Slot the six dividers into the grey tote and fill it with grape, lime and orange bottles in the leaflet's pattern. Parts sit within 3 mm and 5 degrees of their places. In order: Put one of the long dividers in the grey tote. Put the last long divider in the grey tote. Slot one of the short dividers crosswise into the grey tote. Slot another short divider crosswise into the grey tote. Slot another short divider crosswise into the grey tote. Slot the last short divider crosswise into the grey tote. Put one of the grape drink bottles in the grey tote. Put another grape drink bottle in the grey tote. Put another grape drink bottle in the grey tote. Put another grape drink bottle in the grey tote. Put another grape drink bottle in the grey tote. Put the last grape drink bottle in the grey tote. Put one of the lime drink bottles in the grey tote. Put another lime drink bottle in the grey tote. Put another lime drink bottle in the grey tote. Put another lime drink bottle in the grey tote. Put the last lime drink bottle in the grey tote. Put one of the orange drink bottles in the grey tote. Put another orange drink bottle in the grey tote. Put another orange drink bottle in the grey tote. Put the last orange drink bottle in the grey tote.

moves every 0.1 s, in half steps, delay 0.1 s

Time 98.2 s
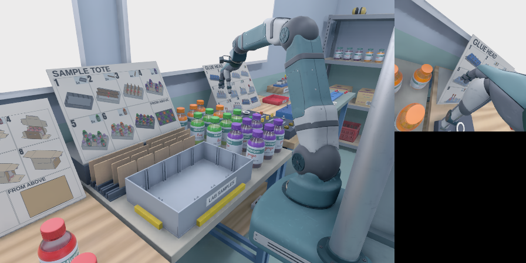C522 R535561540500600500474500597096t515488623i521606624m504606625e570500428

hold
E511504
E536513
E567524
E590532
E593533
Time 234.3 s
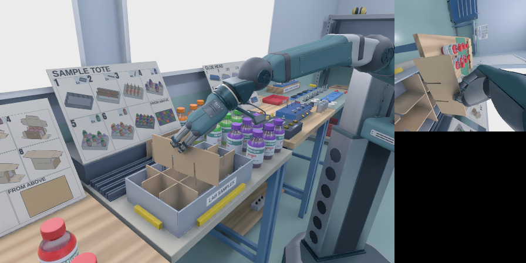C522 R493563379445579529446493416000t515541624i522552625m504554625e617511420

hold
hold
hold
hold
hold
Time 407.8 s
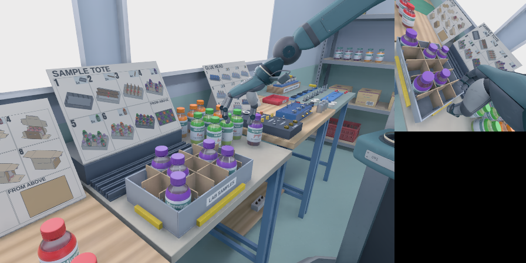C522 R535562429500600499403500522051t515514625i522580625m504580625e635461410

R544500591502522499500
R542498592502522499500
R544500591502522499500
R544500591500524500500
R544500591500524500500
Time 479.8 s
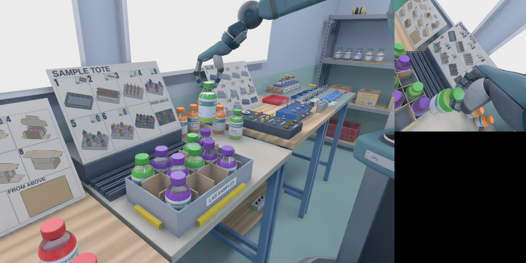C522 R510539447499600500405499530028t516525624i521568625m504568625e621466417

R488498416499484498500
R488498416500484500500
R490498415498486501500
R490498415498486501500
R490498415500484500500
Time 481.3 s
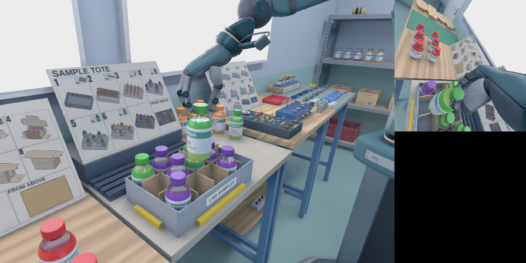C522 R503541384500600500401500487028t516525624i521568625m504568625e617467402

R501536483498498501500
R499536492
R501534497
R500530500
R500524500
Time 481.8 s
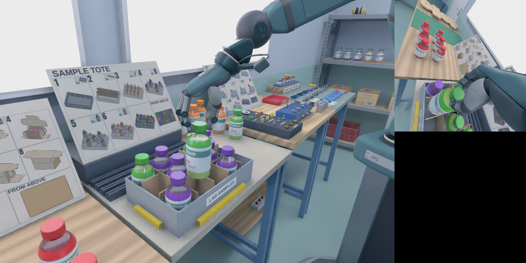C522 R503551381500600500401500486028t516525624i521568625m504568625e613469401

R502518499
R502510499
hold
hold
hold
R499500503
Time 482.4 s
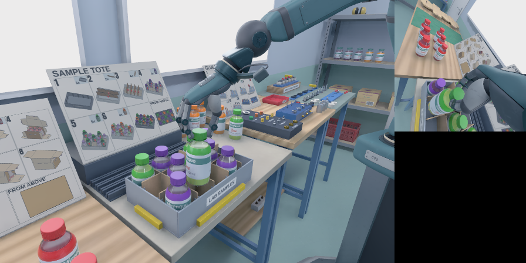C522 R503555380500600500401500486028t516525624i521568625m504568625e612469400

R497504503
R497508503
R498508501
R500508500
R500508500
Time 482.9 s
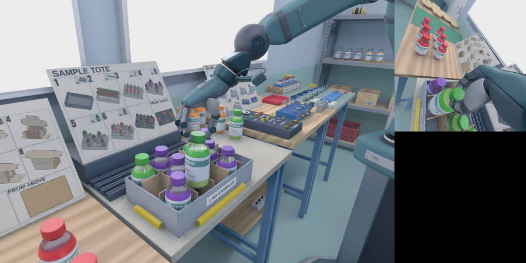C522 R502557381500600500401500486028t516525624i521568625m504568625e611470400

R501510502
R501510502500500500500
R501510502
R500508500
R500508500
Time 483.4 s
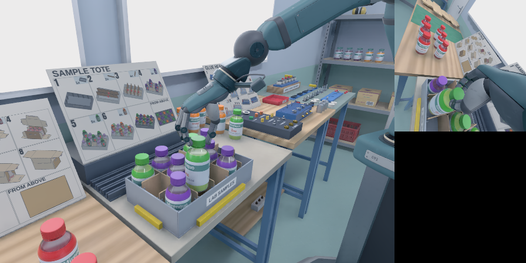C522 R502560381500600500401500486028t516525624i521568625m504568625e610471400

R500508500
R500510500
R500510500
R500508500t500518495i499487496
R500508500
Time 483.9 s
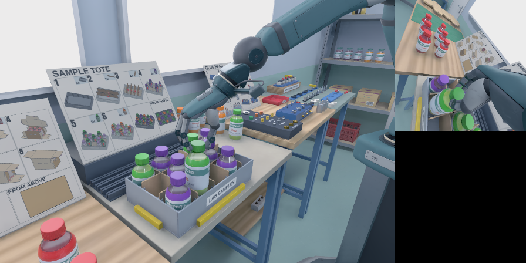C522 R502563381500600500401500486028t516525624i521568625m504568625e609471400

R502508499
R502510499
R502510499
R500510500
R500508500
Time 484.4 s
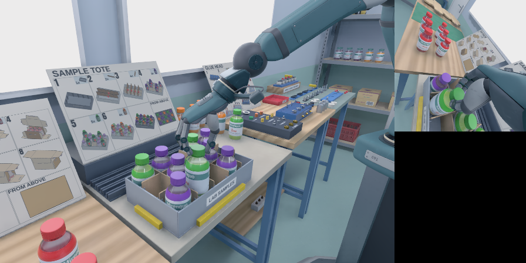C522 R502566381500600500401500486028t515525624i521567625m504568625e608472400

R500508500
R501508502
R501510502
R500510500
R500508500t502518495
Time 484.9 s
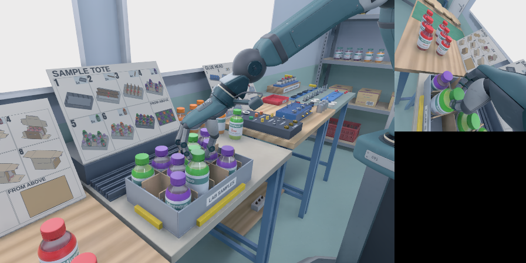C522 R502569381500600500401500486028t515525624i521567625m504568625e606473400

R500508500
R500510500
R502510499
R502508499
R500508500
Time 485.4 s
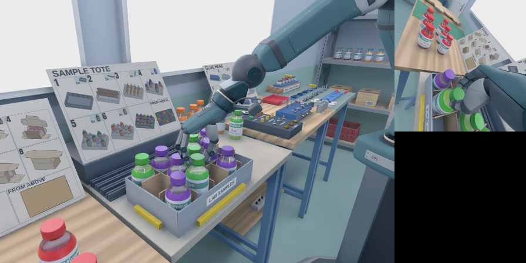C522 R502572381500600500401500486028t515525624i521567625m504568625e605474400

R500510500
R500510500
R501508502
R501508502
R500508500
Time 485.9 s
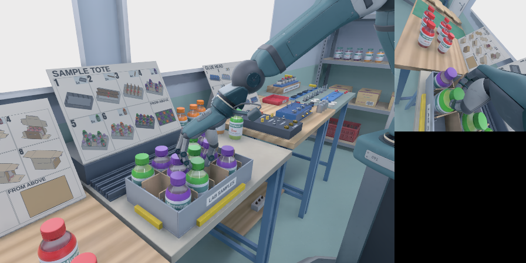C522 R502575381500600500401500486028t515525624i521567625m504568625e604475399

R500506500
R500504500
R500504500
R500504500
R500504500
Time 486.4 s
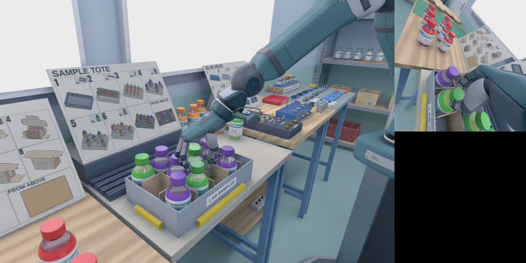C522 R502577381500600500401500486028t515525624i521567625m504568625e603475399

R500504500
R500506500
R500498500
hold
hold
hold
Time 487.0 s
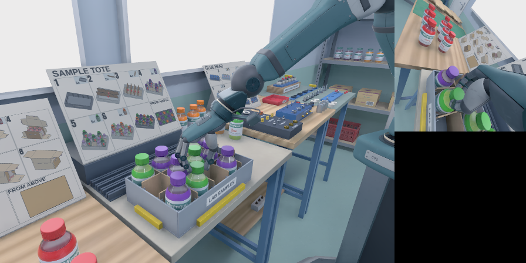C522 R502577381500600500401500486028t515525624i521567625m504568625e603476399

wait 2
R501500502t502513497i499491498m501495498
Rt500504499i500497499m500498499
Rt500499500i500501500m500501500
Rt500497500i500503500m500504500
Rt500495500i500505500m500507500
Rt499490500i500511500m500511500
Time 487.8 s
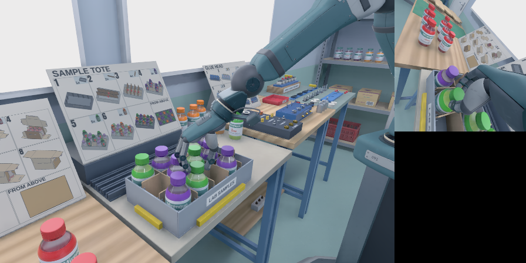C522 R502577381500600500401500486033t516522624i521570625m504571625e603476399

Rt500493500i500511500m500508500
Rt500496500i500505500m500504500
hold
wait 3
R502496499
R502490499
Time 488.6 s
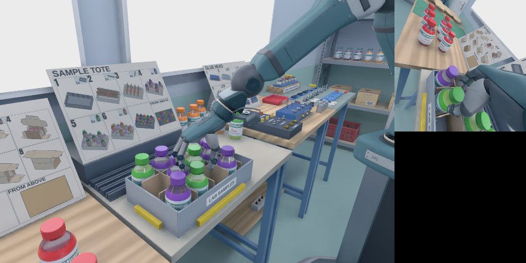C522 R502577381500600500401500486050t515514624i521580625m504580625e603476399

R500480500
R500472500
R500462500
R501454502
R506448511500502500500
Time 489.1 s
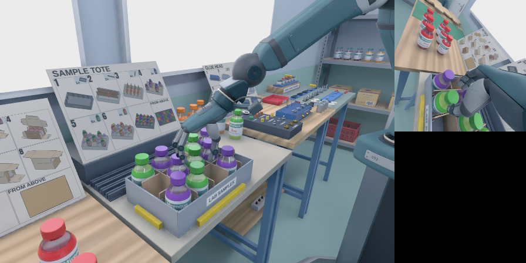C522 R502570381500600500401500486050t515514624i521580625m504580625e605473400

R511450528500504500500
R519468555500510500500
R529490577500514500500
R532500587500516500500
R532502588500518500500
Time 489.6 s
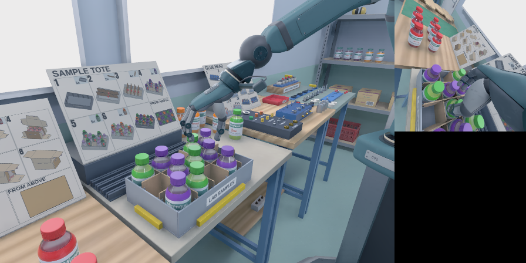C522 R508562396499600500400499496050t515514624i521580625m504580625e615468405

R533502590500518500500
R533502592502518499500
R531500593501518497500
R531498591501518497500
R533498590500518500500
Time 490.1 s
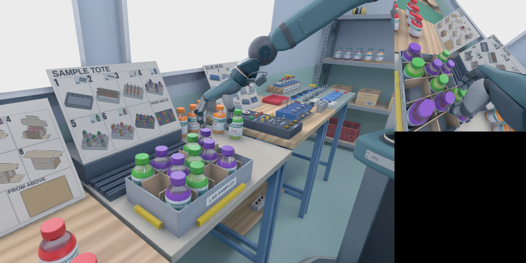C522 R515562418500600500401500511050t515514624i521580625m504580625e620465409

R535498592500520500500
R535500592500520500500
R533500592502520499500
R533500592502520499500
R535500592502520499500
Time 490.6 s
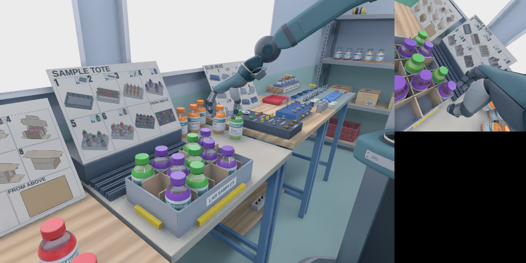C522 R524562441499600500404499529050t515514624i521580625m504580625e625464414

R535500592500520500500
R535500592500520500500
R533502592502520499500
R533502592501518497500
R535500590501518497500
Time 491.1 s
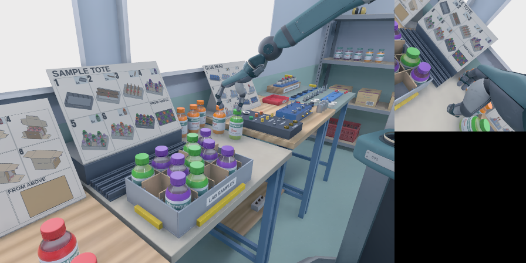C522 R532562465499600500412500547050t515514624i521580625m504580625e627464420

R537498591500520500500
R539498590500520500500
R537500591502518499500
R535500592502518499500
R535502590500518500500
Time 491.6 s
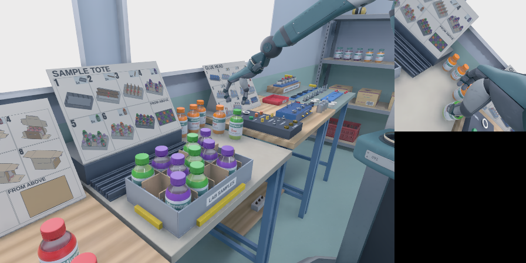C522 R541562489500600500421500562050t515514624i521580625m504580625e627465426

R534508581500516500500
R529516571502512499500
R518526545502508499500
R510532518
R506526505
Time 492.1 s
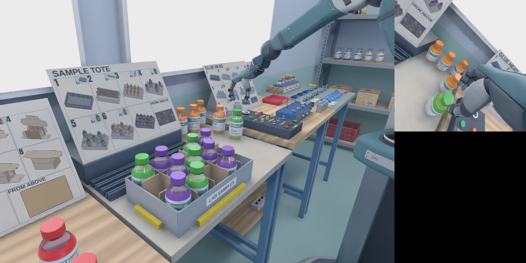C522 R547566506500600499429501571050t515514624i521580625m504580625e625469434

R503518501
hold
hold
hold
R500502500
R498508501
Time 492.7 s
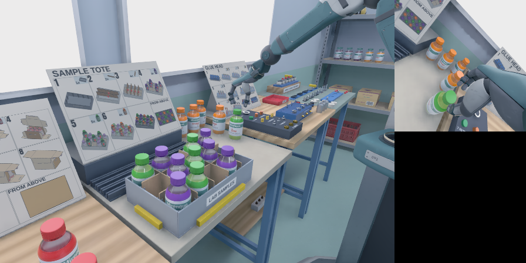C522 R547569506500600500429500571050t515514624i521580625m504580625e623470436

R496516501
R496520501
R498522501
R498522501
R500522500
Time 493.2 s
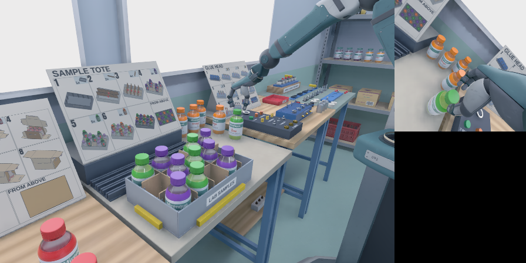C522 R547574506500600500429500570050t515514624i521580625m504580625e622471438

R500520500
R500514500
R500508500
R500504500
hold
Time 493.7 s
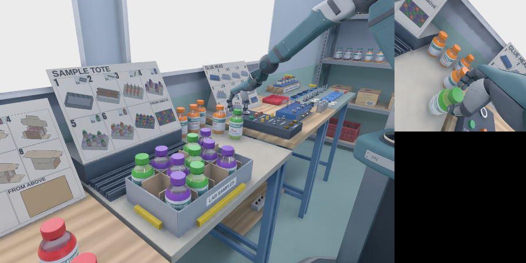C522 R547578506500600500429500570050t515514624i521580625m504580625e620472439

hold
hold
Rt500506500i500495500m500495500
hold
Rt500505500i500495500m500495500
Rt500504500i500495500m500495500
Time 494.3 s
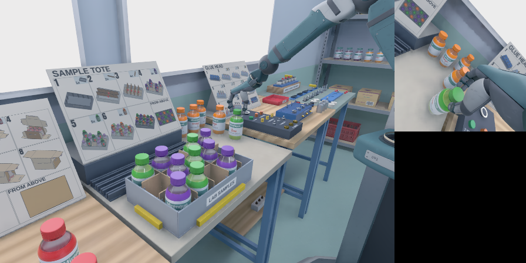C522 R547578506500600500429500570041t515519624i521575625m504575625e620473439

Rt500503500m500495500
Rt500503500i500496500m500495500
Rt500503500i500496500m500495500
Rt500504500i500496500m500495500
Rt499500500i499500500m501500500
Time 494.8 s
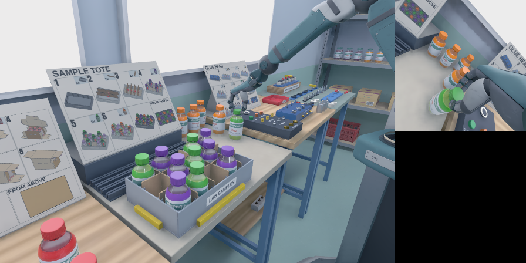C522 R547578506500600500429500570031t515523624i521570625m504568625e620473439

Rt500508498i499496499m500498499
Rt501516496i499491498m500496498
Rt502520494i500487496m500493497
Rt502519495
Rt501519495i500486497m501492498
Ri499487497
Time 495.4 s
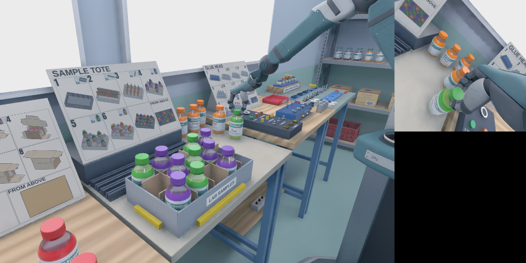C522 R547578506500600500429500570028t515525624i521569625m504568625e620473439

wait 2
R500498500
R500494500
R500486500
R500476500
R499460498
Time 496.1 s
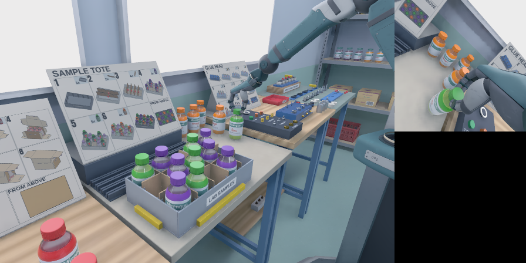C522 R547577506500600500429500570028t515525624i521568625m504567625e620472439

R499444498
R500436500
R500436500500500500500
R499436496
R498436488500498500500
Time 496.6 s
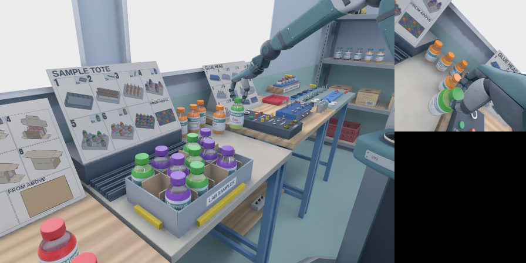C522 R547563506500600500429500570028t515525624i521568625m504567625e625468434

R497444470500494500500
R493454450500492500500
R490472434500490500500
R489488426500488500500
R488496422500486500500
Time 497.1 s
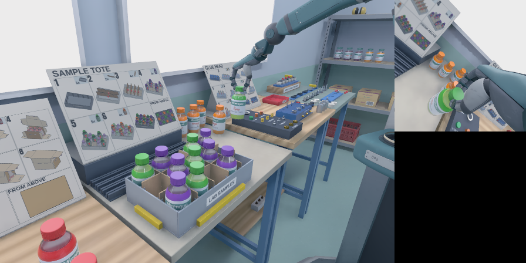C522 R545550496500600500425500566028t515525624i521568625m504567625e631464426

R487498420500484500500
R487498418500484500500
R487498418498486501500
R487500418497486499500
R487500418499484498500
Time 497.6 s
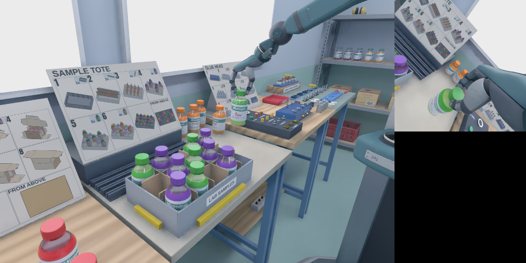C522 R543550475499600501417499555028t515525624i521568625m504567625e636461418

R487498418500482500500t503520495
R487498418500482500500
R487498418498484501500
R487498418498484501500
R487498418500482500500
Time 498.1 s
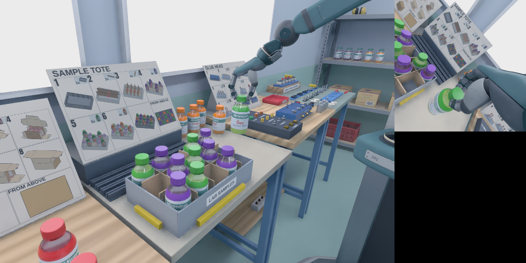C522 R540550454500600501409499541028t516525624i521568625m504567625e641460412

R486498416500480500500
R486498416498482501500
R489498418498482501500
R489498418500480500500
R487500420499482498500
